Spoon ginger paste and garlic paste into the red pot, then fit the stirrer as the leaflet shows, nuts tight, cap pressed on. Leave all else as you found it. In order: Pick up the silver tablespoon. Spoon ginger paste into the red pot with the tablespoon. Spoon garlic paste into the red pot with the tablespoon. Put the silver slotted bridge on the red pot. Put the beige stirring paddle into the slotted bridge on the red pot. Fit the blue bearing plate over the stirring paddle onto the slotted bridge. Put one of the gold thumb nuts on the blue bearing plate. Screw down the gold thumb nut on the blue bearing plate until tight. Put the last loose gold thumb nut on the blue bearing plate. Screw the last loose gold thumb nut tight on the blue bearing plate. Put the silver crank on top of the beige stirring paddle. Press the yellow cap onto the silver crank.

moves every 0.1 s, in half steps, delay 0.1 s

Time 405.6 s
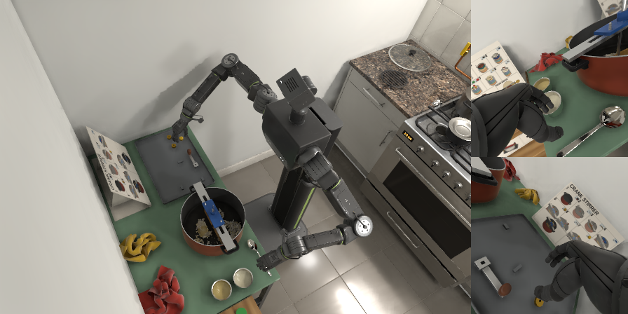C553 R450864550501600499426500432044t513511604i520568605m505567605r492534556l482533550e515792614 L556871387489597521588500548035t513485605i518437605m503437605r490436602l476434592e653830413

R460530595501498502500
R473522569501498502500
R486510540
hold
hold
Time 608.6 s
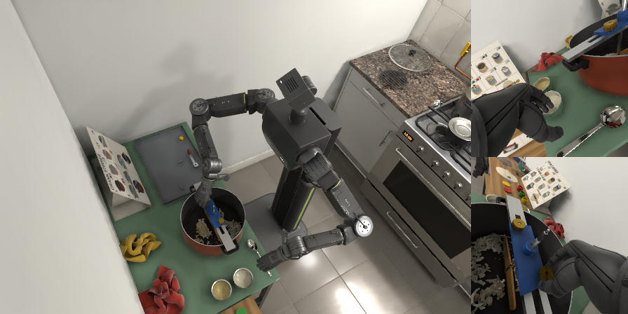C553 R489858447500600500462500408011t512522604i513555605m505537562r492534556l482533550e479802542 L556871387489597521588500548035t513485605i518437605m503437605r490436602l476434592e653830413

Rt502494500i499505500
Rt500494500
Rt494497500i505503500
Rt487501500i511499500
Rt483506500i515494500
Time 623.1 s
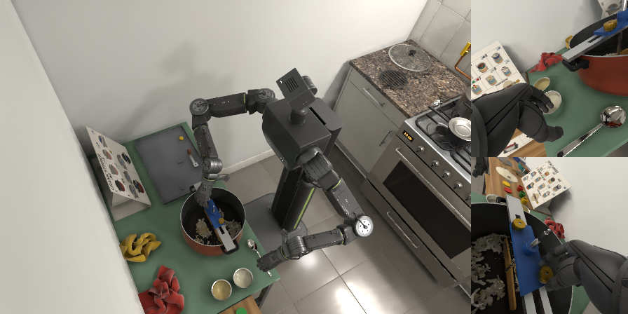C553 R489858447500600500462500408003t499527605i526550606m506537559r492533554l482533549e479802542 L556871387489597521588500548035t513485605i518437605m503437605r490436602l476434592e653830413

Rt509505500i495493498
Rt510505499i495493497
Rt510506499i494493497
Rt511506498i493493497
Rt511507498i493493497
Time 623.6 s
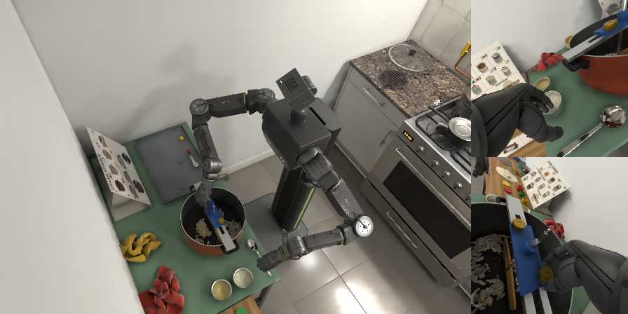C553 R489858447500600500462500408007t503525605i522552606m506537559r492533554l482533549e479802542 L556871387489597521588500548035t513485605i518437605m503437605r490436602l476434592e653830413

Rt511508498i493492497
Rt510510497i495491497
Rt509511497
Rt504500500i498501500
Rt503497500i499504500
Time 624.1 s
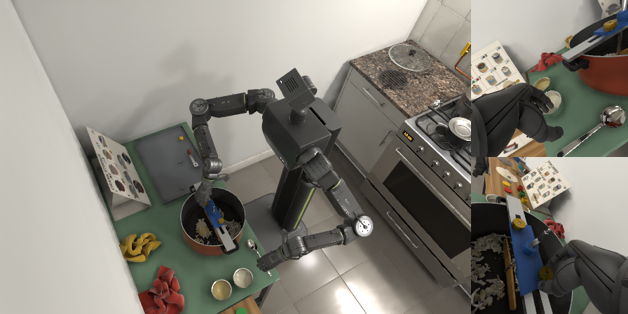C553 R489858447500600500462500408012t512521605i513555606m506537559r492533554l482533549e479802542 L556871387489597521588500548035t513485605i518437605m503437605r490436602l476434592e653830413

Rt502496500i499505500
Rt497497500i503503500
Rt489500500i509500500
Rt484505500i514495500
Rt486508499i513493500
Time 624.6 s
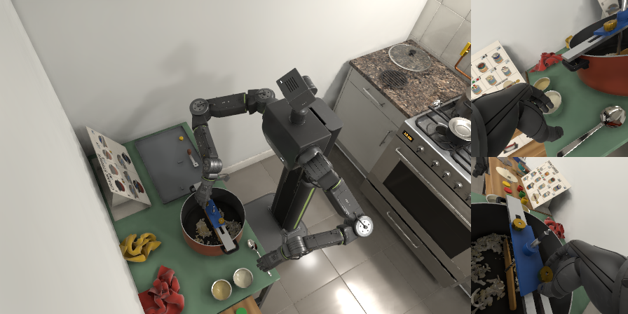C553 R489858447500600500462500408018t507517605i518559606m506537559r492533554l482533549e479802542 L557871387489597521588500548035t513485605i518437605m503437605r490436602l476434592e653830413

Rt494509499i507492499
Rt502510499i499491498
Rt508511500i494489498
Rt510507500i494491498
Ri495493498
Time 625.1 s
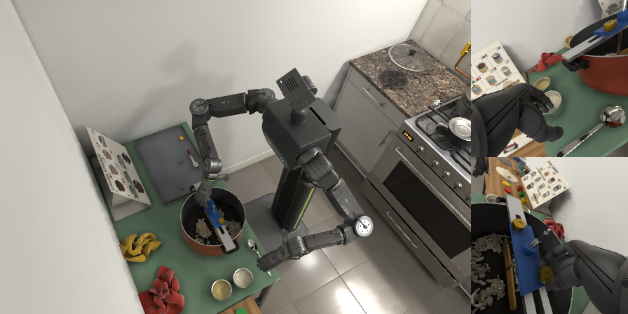C553 R489858447500600500462500408003t499528605i526550606m506537559r492533554l482533549e479802542 L556871387489597521588500548035t513485605i518437605m503437605r490436602l476434592e653830413

Rt509505499i494493497
Rt510505499i494493497
Rt510506499i493493497
Rt511507498i493493497
Rt511508498i493493497
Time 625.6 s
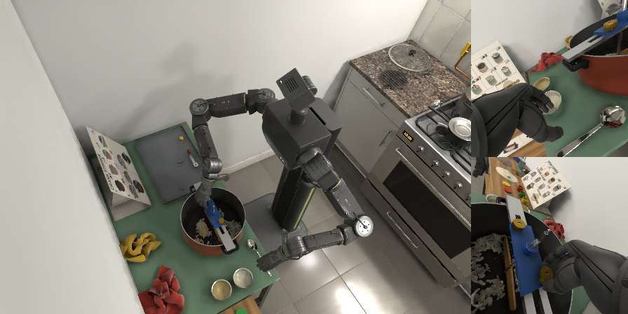C553 R489858447500600500462500408008t503524605i521553606m506537559r492533554l482533549e479802542 L556871387489597521588500548035t513485605i518437605m503437605r490436602l476434592e653830413

Rt511509497i495491497
Rt509510497i496490497
Rt505500500i497501500
Rt503498500i498503500
Rt502496500i499505500
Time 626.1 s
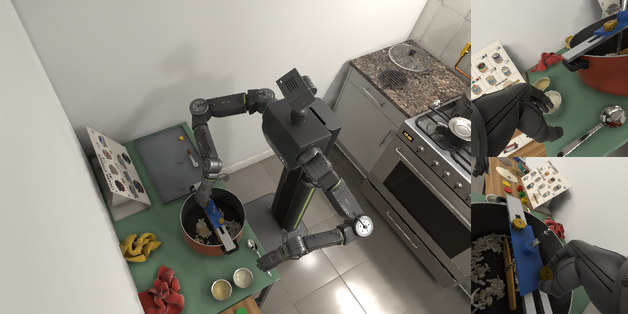C553 R489858447500600500462500408013t512520605i512556606m506537559r492533554l482533549e479802542 L556871387489597521588500548035t513485605i518437605m503437605r490436602l476434592e653830413

Rt499496500i501504500
Rt492498500i507501500
Rt486503500i513497500
Rt485507500i515493500
Rt490509499i509492499
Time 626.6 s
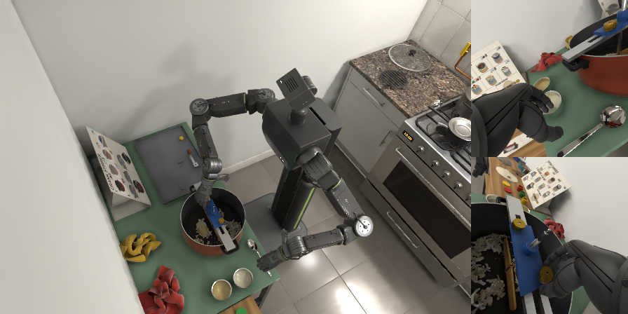C553 R489858447500600500462500408017t503518605i522558606m506537559r492533554l482533549e479802542 L556871387489597521588500548035t513485605i518437605m503437605r490436602l476434592e653830413

Rt499510500i502491499
Rt506511499i495490498
Rt509511499i494489497
Rt509506500i494492498
Rt509505500i495493498
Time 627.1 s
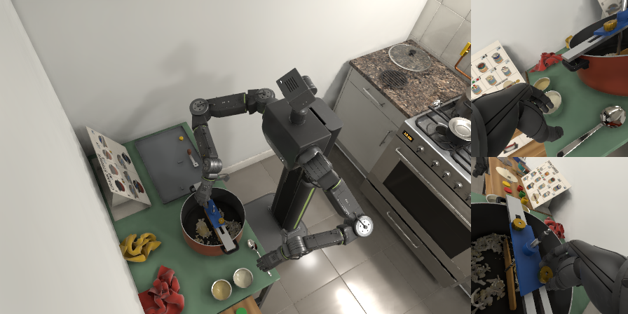C553 R489858447500600500462500408002t499528605i526549605m506537559r492533554l482533549e479802542 L556871387489597521588500548035t513485605i518437605m503437605r490436602l476434592e653830413

Rt510505499i494493497
Rt510506499i493493497
Rt511506498i493493497
Rt511507498i493493497
Rt511509497i494492497
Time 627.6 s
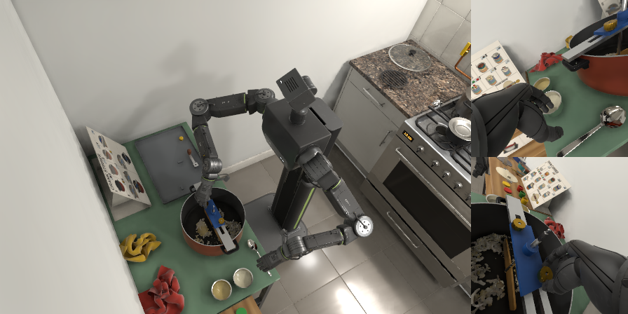C553 R489858447500600500462500408009t505523605i520553606m506537559r492533554l482533549e479802542 L556871387489597521588500548035t513485605i518437605m503437605r490436602l476434592e653830413

Rt510510497i495491497
hold
Rt504499500i498502500
Rt502496500i499505500
Rt501496500
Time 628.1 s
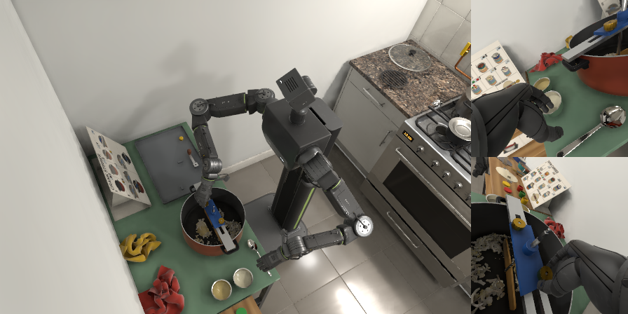C553 R489858447500600500462500408014t513520605i512556606m506537559r492533554l482533549e479802542 L556871387489597521588500548035t513485605i518437605m503437605r490436602l476434592e653830413

Rt495497500i504503500
Rt488501500i511499500
Rt484505500i515495500
Rt486508499i512493500
Rt495509499i505492499
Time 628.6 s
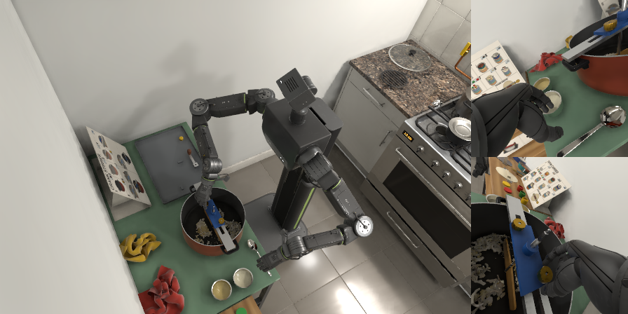C553 R489858447500600500462500408015t500520605i525557606m506537559r492533554l482533549e479802542 L556871387489597521588500548035t513485605i518437605m503437605r490436602l476434592e653830413

Rt504511500i498490499
Rt509511500i494488498
Rt510506500i494492498
hold
Rt509505499i494493497
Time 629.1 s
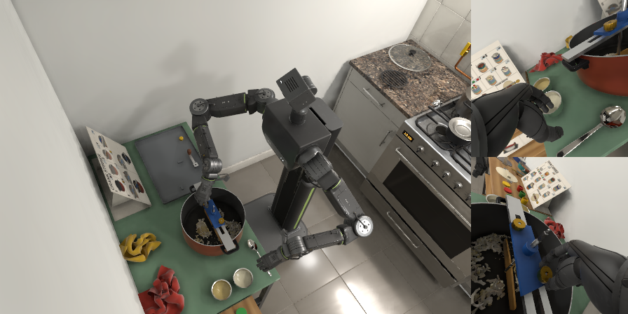C553 R489858447500600500462500408003t500527605i526550606m506537559r492533554l482533549e479802542 L556871387489597521588500548035t513485605i518437605m503437605r490436602l476434592e653830413

Rt510505499i494493497
Rt510506499i493493497
Rt511507498i493493497
Rt511508498i493492497
Rt510509497i494491497
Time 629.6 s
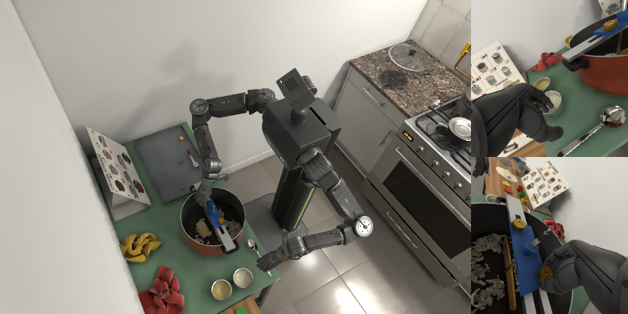C553 R489858447500600500462500408010t506523605i519554606m506537559r492533554l482533549e479802542 L556871387489597521588500548035t513485605i518437605m503437605r490436602l476434592e653830413

Rt509510497
Rt504499500i497501500
Rt502497500i499504500
Rt501495500i499505500
Rt498496500i502504500
